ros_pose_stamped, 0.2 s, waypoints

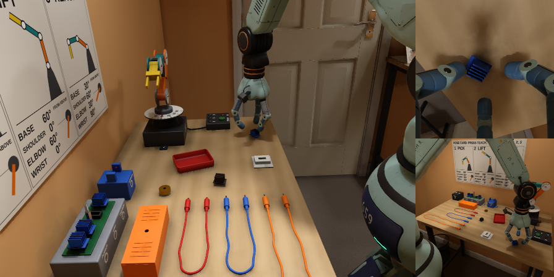R 256 -392 44, 2 -3 -100, 57 -82 3, 48, tips 0 -32 147, 28 16 147, -27 16 147. Base. Camera 371 509 433, 3 -90 -43, -100 0 -6
pose: {position: {x: 0.2561, y: -0.3917, z: 0.0437}, orientation: {x: 0.954, y: 0.299, z: 0.004, w: 0.014}}
gripper: {position: 0.0478}
thumb: {thumb_x: 0.0000, thumb_y: -0.0320, thumb_z: 0.1468}
index: {index_x: 0.0279, index_y: 0.0163, index_z: 0.1467}
middle: {middle_x: -0.0272, middle_y: 0.0156, middle_z: 0.1468}
base: {forward: 0.0000, left: 0.0000, turn_left: 0.000}

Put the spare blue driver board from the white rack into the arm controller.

pose: {position: {x: 0.2561, y: -0.3918, z: 0.0335}, orientation: {x: 0.954, y: 0.299, z: 0.004, w: 0.014}}
gripper: {position: 0.0480}
thumb: {thumb_x: 0.0000, thumb_y: -0.0326, thumb_z: 0.1465}
index: {index_x: 0.0280, index_y: 0.0161, index_z: 0.1464}
middle: {middle_x: -0.0276, middle_y: 0.0160, middle_z: 0.1472}
base: {forward: 0.0000, left: -0.0002, turn_left: 0.000}
